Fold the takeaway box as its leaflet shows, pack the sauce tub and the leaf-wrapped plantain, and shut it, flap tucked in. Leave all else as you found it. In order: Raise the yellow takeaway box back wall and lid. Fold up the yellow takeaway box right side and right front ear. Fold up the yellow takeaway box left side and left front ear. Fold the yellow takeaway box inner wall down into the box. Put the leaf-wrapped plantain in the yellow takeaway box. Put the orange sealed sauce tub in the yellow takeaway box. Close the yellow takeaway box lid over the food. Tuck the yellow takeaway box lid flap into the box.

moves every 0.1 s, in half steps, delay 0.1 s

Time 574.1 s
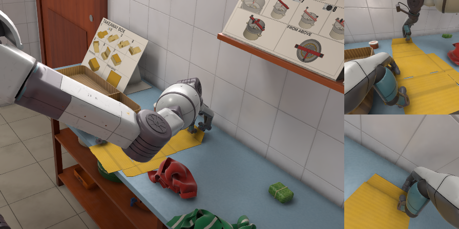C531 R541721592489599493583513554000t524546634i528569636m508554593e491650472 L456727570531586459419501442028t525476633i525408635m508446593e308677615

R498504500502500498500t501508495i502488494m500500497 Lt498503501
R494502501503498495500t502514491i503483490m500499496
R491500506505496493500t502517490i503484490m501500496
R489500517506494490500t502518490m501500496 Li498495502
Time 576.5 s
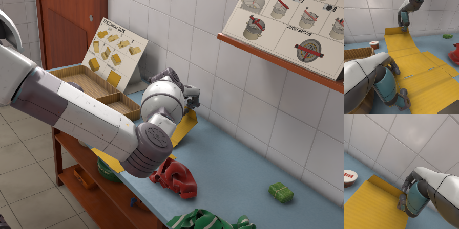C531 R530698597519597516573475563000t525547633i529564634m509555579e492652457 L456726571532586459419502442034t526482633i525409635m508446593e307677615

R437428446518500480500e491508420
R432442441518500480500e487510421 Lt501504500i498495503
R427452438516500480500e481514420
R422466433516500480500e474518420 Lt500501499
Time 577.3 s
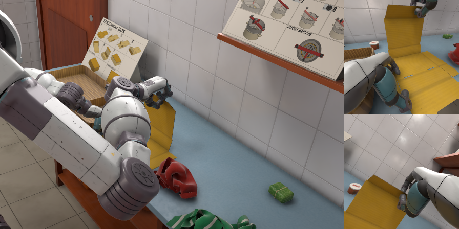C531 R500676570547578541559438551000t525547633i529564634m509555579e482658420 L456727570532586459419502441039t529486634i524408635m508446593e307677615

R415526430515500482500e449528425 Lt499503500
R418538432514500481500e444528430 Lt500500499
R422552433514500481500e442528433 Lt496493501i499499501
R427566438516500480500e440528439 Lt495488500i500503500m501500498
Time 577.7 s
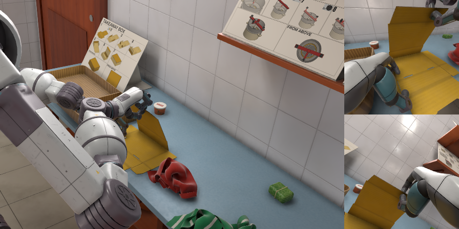C531 R483682556556567549550426544000t524547633i528565635m509556579e471663406 L456727570531586459419502442038t529485633i524407634m508446593e307677615

R432574441516500480500e440528448 Lt496487500i501505500m501501496
R438582448515500482500e442528459
R445586455513500483500e449528470 Lt497495500m500500496
R458574466511500485500e460522484 Lm500500496
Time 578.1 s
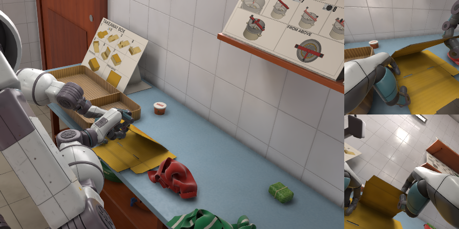C531 R472693546563555555541416536000t524547633i528565635m509556579e463667398 L456727570531586458419501442026t527475633i526411634m509447589e307677615

R473554477508500490500 Lt497497500i499499501m500500496
R486532493 Lt497499500m500500496
R496518499 Li499497501m500499498
Lt498501501m500499501
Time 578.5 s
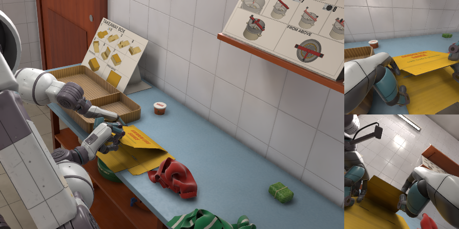C531 R467702542566547558536412531000t524547633i528565635m509556579e457670396 L456727570530586458419500442023t526473632i525413633m509446584e308677615

Lm500500503
Lm500500504
R496508499500502500500 Lt498501501m500500504
R488514492500506498500
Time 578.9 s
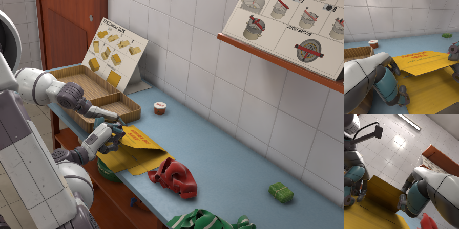C531 R467702542566548558536412531000t524547633i528565635m509556579e457670396 L456727570530586458419500442024t526473632i525413633m509446587e308677615

R486516491500508498500 Li499496502m500500502
R490510494500506500500 Lm500500502
hold
hold
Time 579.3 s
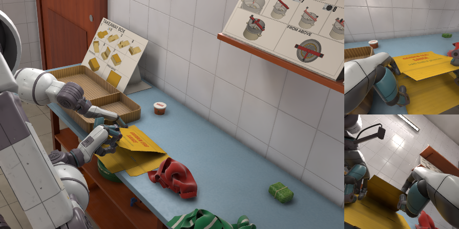C531 R465703540569546555536411529000t524547633i528565635m509556579e454673396 L456727570530586458418500442024t526474632i526412633m509446590e308677615

R512482510500502500500
R525460521500504500500
R540438534500506498500e522500524
R550430540502506498500e527500531
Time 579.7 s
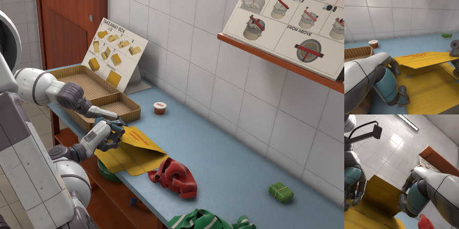C531 R469698542570546554537411528000t524547633i528565635m509556579e454673397 L456727570530586458419500442024t526474632i525412633m509446591e308676615

R562430550503504495500e533498538
R571438554503502495500e535496539
R578452559503500493500e536494541
R583464562503500493500e533496546
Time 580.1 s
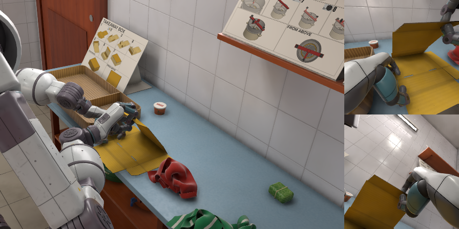C531 R481683552573543553535410525000t524547633i528565635m509556579e461672404 L456727570530586458419501442024t527474632i525412633m509446591e308677615

R584476566505496493500e533496548
R585488570505494495500e531496550
R583502570503494495500e528498553
R581512572503494495500e525502558
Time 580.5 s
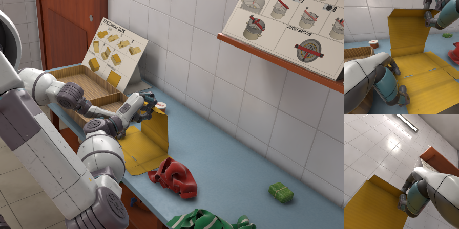C531 R497678565573537557530407523000t524547633i528565635m509556579e467671413 L456727570530586458419500442024t527474632i525412633m509446591e308677615

R580524575503494493500e519508561
R576536576505494495500e514510566
R569546573505494495500e511512569
R562554566503494495500e507512568
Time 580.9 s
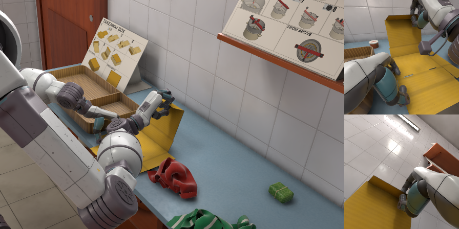C531 R515683581573531561524405520000t524547633i528565635m509556579e472673429 L456727570530586458419501442025t527474632i525412633m509446591e308677615

R546550551501494496500
R528536535502496498500
R512522516
hold
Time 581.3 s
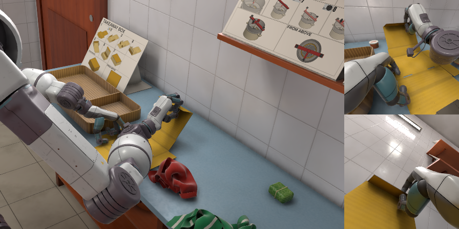C531 R521690589572529563522404519000t524547633i528565635m509556579e472674437 L456727570531586458419501441025t527474632i525412633m509446591e308677615

hold
R492492493495500505500t503514492i502490495
R483482487492500510500t501505497i501496498
R475470479487500515500t500499500i500501500
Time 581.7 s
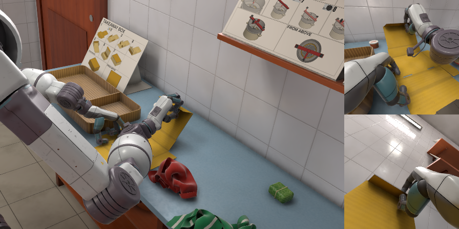C531 R520688587571533562525406521000t525547633i528565635m509556579e473674435 L456727570531586458419501441025t527474632i525412633m509446591e308677615

R472468475483500518500
R472466475481500518500t500498500i500501500e516474462
R475472479482500520500e520470471
R480476482484502520500t500496500i499502499e520470477
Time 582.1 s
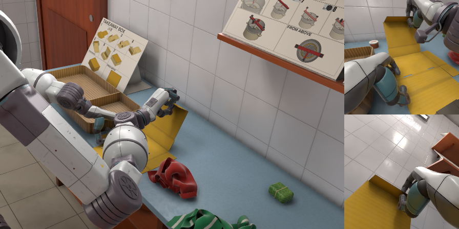C531 R515683583566546559535411531000t524546633i528567636m509556579e474671429 L456727570531586458419501441025t527474632i525411633m509446591e308677615

R482476481484502520500t500494500i499509499m500499504e519472482
R477468478482500520500t500491500i498514499m500500507e525466482
R472456475480500523500t500490500i498514500m500500507e532458485
R465440469477500525500t500489500i499511501m500500508e538448488
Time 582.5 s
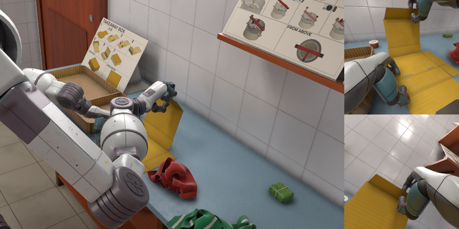C531 R509677578559562552547421541008t524538633i526578634m509555584e478665425 L456727570531586458419501442025t527474632i525411633m509446591e308677615

R461434463475498528500t500489500i499509500m500499506e538442488
R466462458475490526500t500490502i499509500m500499506e535438472 L498512498
R477494458476482524500t500494500i499506500e527434455 L498510498
R489520459478474519500t500498500e520432440 L500504498
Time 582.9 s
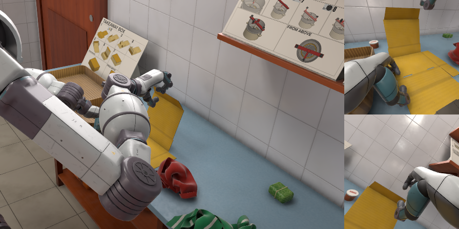C531 R501668570545578543557438554027t524525634i525590635m509554592e485654421 L456727570531586458419501442024t527473632i525411633m509446591e308677615

R494522462483470516500e515428437 L500500500
R496532464485466514500 L500496500t498502501m500500501
R499534466485466514500 L498492500
R503536467485464514500 L500490500i500499500m500500502
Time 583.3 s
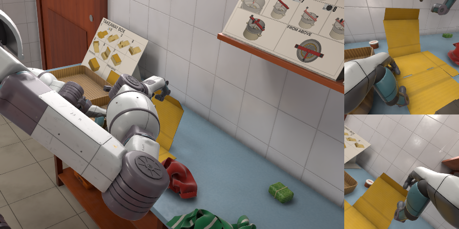C531 R498674563529587540548451573028t524525633i525592635m509554593e489641409 L456726570530586459419500442027t525475633i525409635m509446591e308677615

R505538468484464512500 L500490500
R511544467484464510500 L502492500
R516550470483464508500 L506494499500502502500
R520554471483464508500 L514494497503504503500
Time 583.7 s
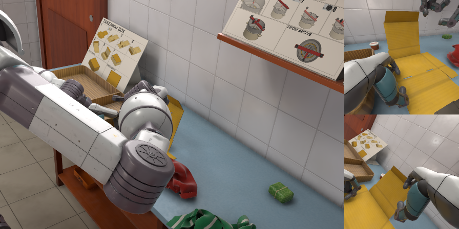C531 R498682556514593534531463588028t524525633i525592635m509554593e491628401 L456724570530586459419500442027t524475633i525409635m509446593e308676616

R523558475483464506500 L524494497507504505500e535496511
R527562476482466504500 L530496498510506506500
R527566476482466504500 L536496496510508506500
R526566478482466504500 L538496496510508508500
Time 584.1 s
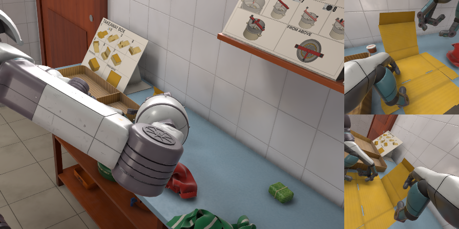C531 R502693551505597525509474596028t524525633i525592635m509554593e494617402 L461723569526589462417501445028t524475633i525409635m509446593e314675618

R526566480484468501500e523474540 L540496495512508508500
R520548488488478503500e515490532 L530496496
R509524494494490501500e507498515 L514500499505502503500
hold
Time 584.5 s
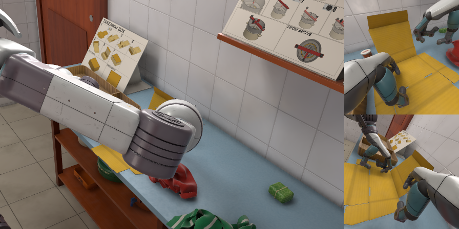C531 R506705547499599517491483598028t524525633i525592635m509554593e499612409 L467722569520592467414500449028t524475633i525409635m509446593e325675618

hold
R500498500
hold
Re495518495
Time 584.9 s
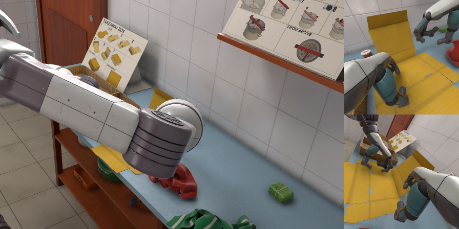C531 R506704547500599517491483598028t524525633i525592635m509554593e499612409 L467722569520592467414500449028t524475633i525409635m509446593e326675618

Re488530490
Re485538489
Re486534491
Re486538491
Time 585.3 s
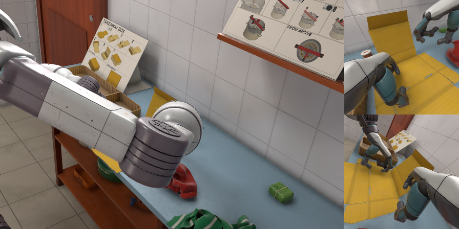C531 R506704547500599517491483598028t524525633i525592635m509554593e497617407 L467722569520592467414501449028t524475633i525409635m509446593e326675618

Re486536491
Re486536493
R498502500e484536493
Re482538494
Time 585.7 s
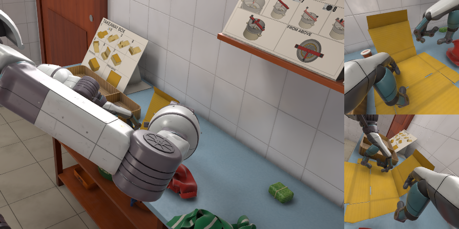C531 R506705547500599517491484598028t524525633i525592635m509554593e494624405 L467722569520592467414500449028t524475633i525409635m509446593e326675618

Re483538496
R498504500e483540496
Re481540496
Re481540498
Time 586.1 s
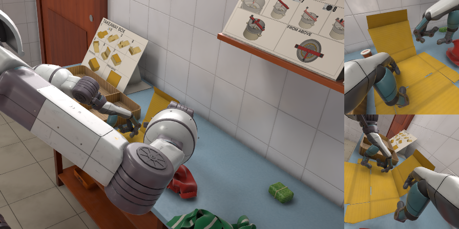C531 R506705547500599517491483598028t524525633i525592635m509554593e491632404 L467722569520592467414500449028t524475633i525409635m509446593e326675618

Re479540498
Re478544501
R500498500500500500500e478540501
Re486526501
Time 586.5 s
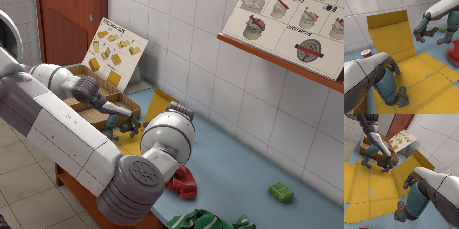C531 R506704547500599517491483598028t524525633i525592635m509554593e487640404 L467722569520592467414500449028t524475633i525409635m509446593e326675618

R500502500
hold
hold
R510536492494486499500 L520498498505504503500
R519570486488474501500 L538496496510508506500
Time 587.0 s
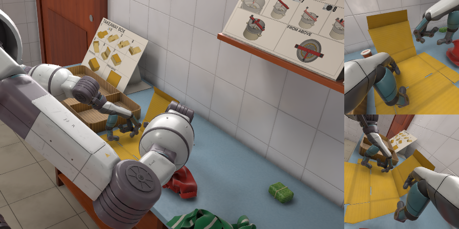C531 R506705547500599516490484598028t524525633i525592635m509554593e485644405 L467722569520592467414500449028t524475633i525409635m509446593e327675618

R518586488490476502500 L538500496510508506500
R511574495494488501500 L522506497
R502552498 L506508501502500502500
R498526498 L498508500
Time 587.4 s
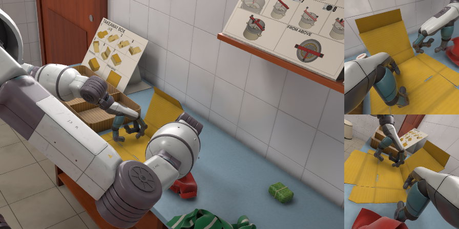C531 R509719544497599511477489597028t524525633i525592635m509554593e485648410 L473723568516594471412500453028t524475633i525409635m509446593e334675618

R498510498
hold
hold
hold
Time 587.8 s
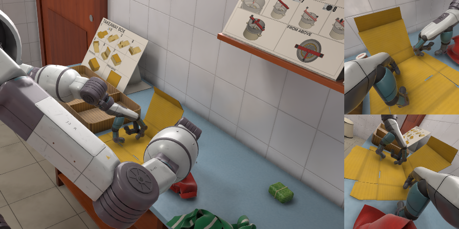C531 R509723544498599510477490597028t524525633i525592635m509554593e484650410 L473724569516595471412500452028t524475633i525409635m509446593e334675618

R500500500
hold
hold
R498496500
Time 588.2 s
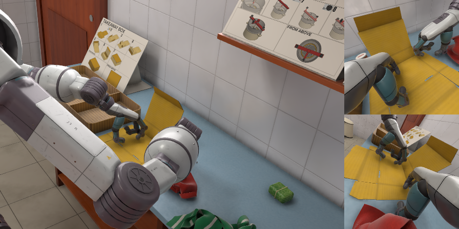C531 R509723544498599510477490597028t524525633i525592635m509554593e484650410 L473724569516595471412500452028t524475633i525409635m509446593e334675618

hold
hold
hold
R500502500 L500506500
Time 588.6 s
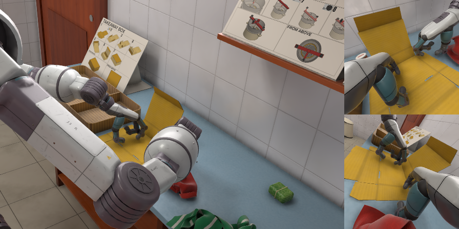C531 R509723544498599510477490597028t524525633i525592635m509554593e484650410 L473724569516595471412500452028t524475633i525409635m509446593e334675618

R500506500 L500510500
R500510500 L500516500
R498512500498500498500 L500518502500502500500
R497512503 L500520502
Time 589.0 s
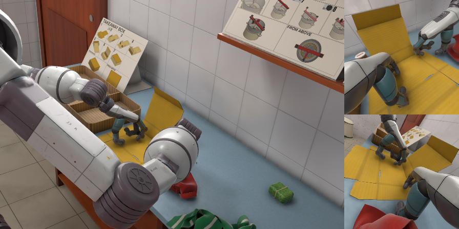C531 R509724544498599510477490597028t524525633i525592635m509554593e484650410 L473726569515595471412500452028t524475633i525409635m509446593e334676617

R495512505 L498518502
R492510508498500500500 L498518502
R488508513
R487506515 Lt498501501
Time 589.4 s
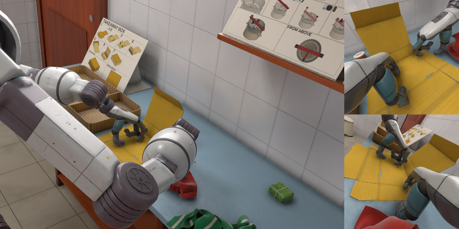C531 R507725545498600508477491597028t524525633i525592635m509554593e484651412 L473727569515594471412500453027t525475632i525409634m509446593e334676617

R492506512 Li499500501
R494506510 Li499499502
Rt502501500
Lt498501502
Rt503501500
Li499499502
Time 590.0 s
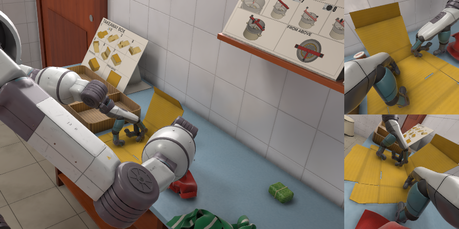C531 R507725546498600507477492597029t522524633i525592635m509554593e484651413 L473727569515595471412500453028t525475633i525409634m509446593e334676617

R496502509t504502500
R496496509 Lt497501502
R496488509 Li499498502
R494478510t504503499
R492472512500502500500
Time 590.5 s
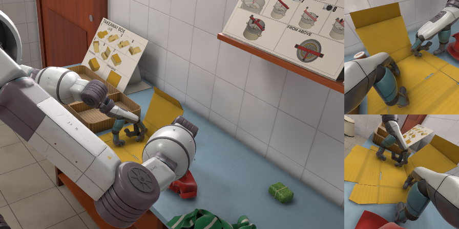C531 R506724546498600508477492597030t523523635i525592635m509554593e484651413 L473727569515595471412500453028t525475633i525409635m509446593e334676617

R491472514498502498500t505503498
R488476519489502498500t505504498 Li499497502
R484480522479502496500t505504497
R483486526470502494500
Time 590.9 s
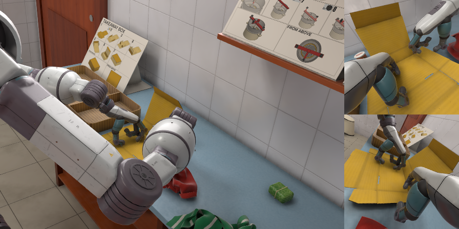C531 R505718548500600501477499597028t524524634i525592635m509554593e487649416 L473727569515595471412500453028t524475633i525409635m509446593e333676617

R483492526463502492500
R491500516
R504506501502500502500t502501500e503494495 Li499497502
R519516484524500505500
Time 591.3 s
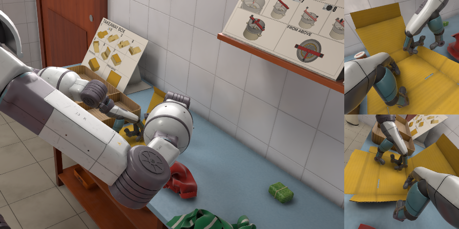C531 R503716550504599485477515596027t527526632i525592635m509554593e490648425 L473727569516594471412500453028t524475633i525409635m509446593e333676617

R525526474530502508500t499501501 Li499496502
R524532478528502506500t499500501 Lt497501502
R517536486524502505500t498500501
R508532492517500502500t498499501
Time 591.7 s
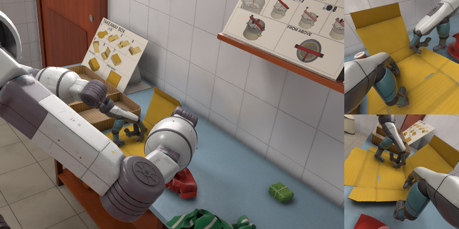C531 R508721546499600505478495597027t526526633i525592635m509554593e486649414 L473727569516594471412500453027t524475633i525409635m509446593e333676617

R503524497511500502500
R502514502t499499500
Rt499499500
Li499496502
